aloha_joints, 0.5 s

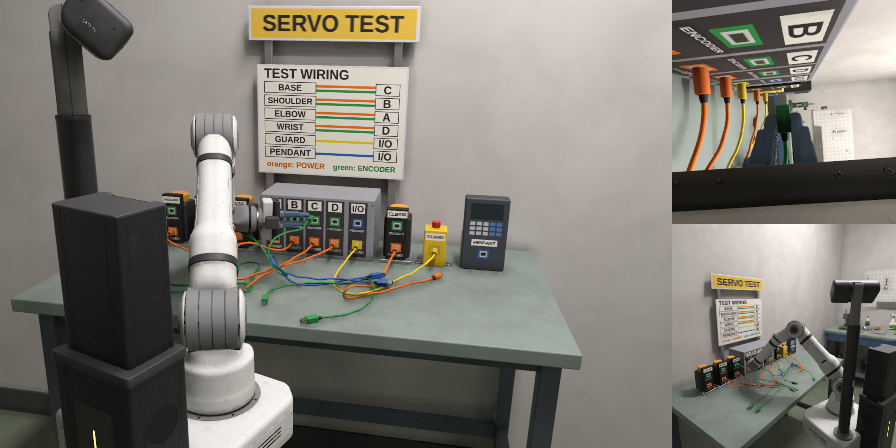R joints -38 37 102 -91 86 50, 635 167 135, 66 -75 -4, 2 -4 100, 13. Torso joints 386. Base. Camera -670 -654 557, 84 47 -27, 49 -87 2
[-0.662, 0.653, 1.778, -1.587, 1.502, 0.875, 0.12, 0.386, 0.000, 0.000, 0.000]

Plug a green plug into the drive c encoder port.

[-0.648, 0.707, 1.778, -1.672, 1.487, 0.921, 0.00, 0.386, 0.000, 0.000, 0.000]
